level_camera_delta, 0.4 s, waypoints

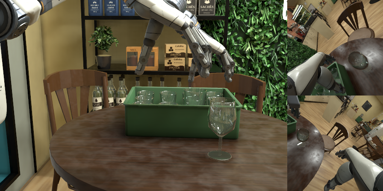R 52 85 574, 0 100 0, 100 0 -8, 96, tips 15 -12 123, 21 106 124, 4 106 125, -13 107 122, -28 104 102. L 188 153 867, 2 99 12, -100 2 1, 91, tips 15 6 124, 21 -100 126, 4 -100 126, -13 -100 122, -28 -100 105. Camera 1109, 0 23 97, 100 0 0

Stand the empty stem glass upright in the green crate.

R500500500 L517512421485468501500i500500500m500500500r500500500l500500500
